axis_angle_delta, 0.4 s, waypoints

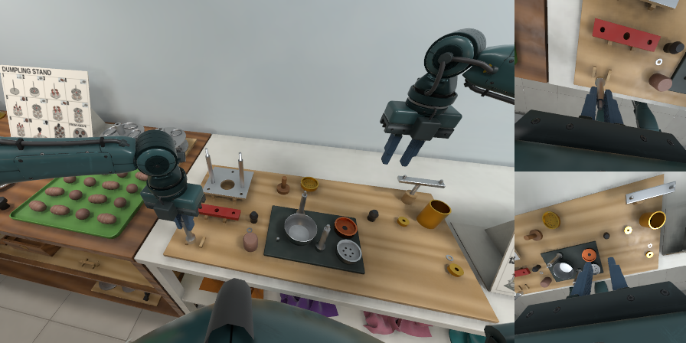R 447 -345 241, -1 0 -100, -28 -96 1, 29. L 407 135 113, 0 0 -100, -28 -96 0, 14. Base. Camera 112 -7 539, 73 -7 -68, -9 -100 0

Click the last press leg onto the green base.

right position: 0.0 0.0 0.0
left position: -0.4 -7.1 2.8; rotation: -0.06 -0.98 -0.21 0.1; gripper: 0.8
base: 0.0 0.0 0.0
